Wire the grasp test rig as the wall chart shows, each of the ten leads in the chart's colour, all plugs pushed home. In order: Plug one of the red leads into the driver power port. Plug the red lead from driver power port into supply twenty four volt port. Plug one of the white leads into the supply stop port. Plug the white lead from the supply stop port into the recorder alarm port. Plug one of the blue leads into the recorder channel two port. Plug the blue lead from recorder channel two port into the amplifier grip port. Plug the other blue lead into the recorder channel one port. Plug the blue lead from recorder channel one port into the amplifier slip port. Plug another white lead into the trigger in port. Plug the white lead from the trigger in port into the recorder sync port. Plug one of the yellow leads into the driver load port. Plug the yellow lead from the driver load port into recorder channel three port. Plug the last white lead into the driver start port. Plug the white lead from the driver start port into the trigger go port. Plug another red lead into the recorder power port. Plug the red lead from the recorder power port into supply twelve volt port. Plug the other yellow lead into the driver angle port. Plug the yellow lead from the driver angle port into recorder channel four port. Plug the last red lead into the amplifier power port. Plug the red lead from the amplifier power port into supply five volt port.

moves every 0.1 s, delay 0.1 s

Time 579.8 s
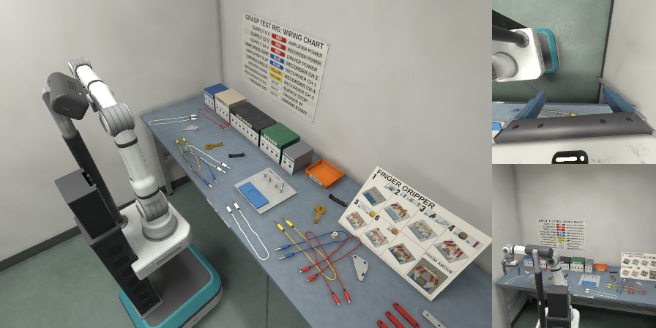C543 R335675516500600500432500574110e392632444

hold
R500498500
R500494500e500494500
R500488500e500487500
R500482500e500481500
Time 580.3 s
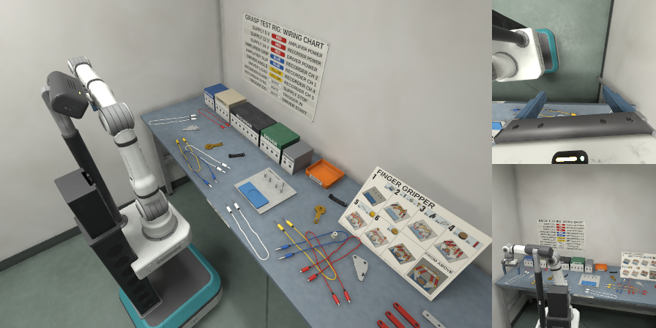C543 R335673516500600500432500574110e392631444

R500478500e500479500
R500474500e500479500
R500474500e500480500
R500478500e500480500
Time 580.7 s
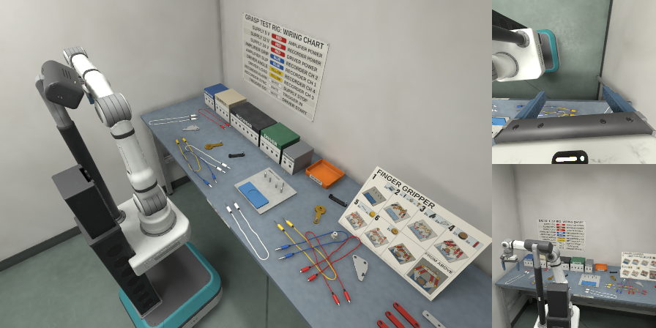C543 R335663516500600500432500574110e392622444

R500480500e500480500
R500481500e500480500
R500480500e500480500
R500479500e500480500
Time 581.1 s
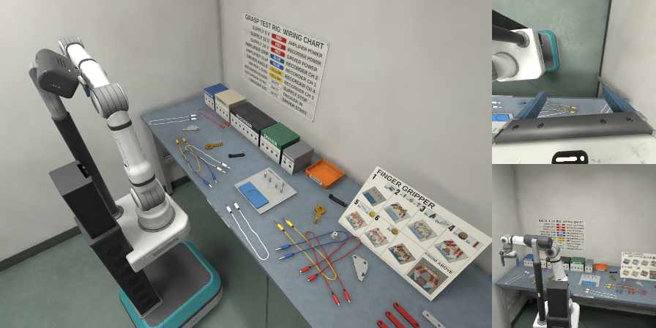C543 R335654516500600500432500574110e392614444

R500481500e500480500
R500481500e500480500
R500481500e500480499
R500480500e500480500
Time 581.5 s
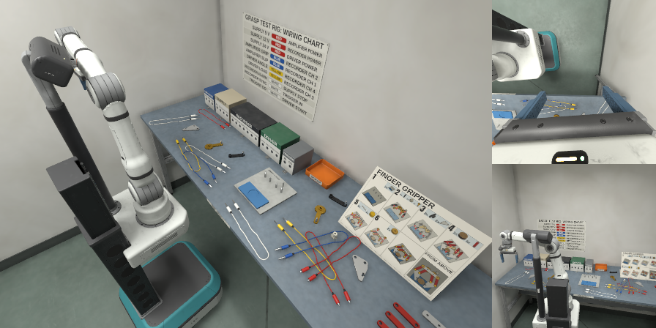C543 R335645516500600500432500574110e392605444

R500480500e500480500
R500480500e500480500
R500480500e500480500
R500482500e501480499
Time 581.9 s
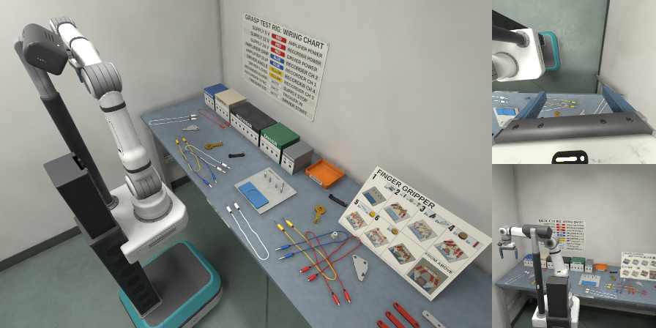C543 R335637516500600500432500574110e392596444

R500486500e501480499
R500492500e501487499
hold
hold
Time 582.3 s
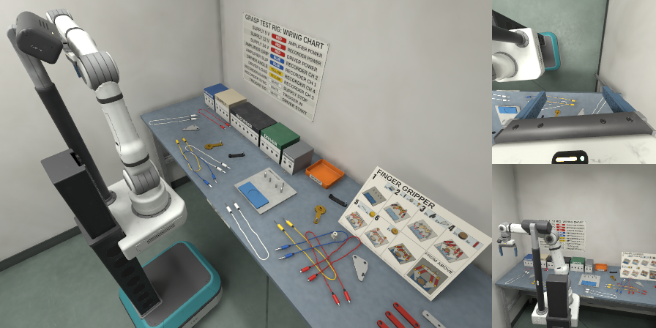C543 R335631516500600500432500574110e392588444

hold
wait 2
B500500503
B500500513
B500500530
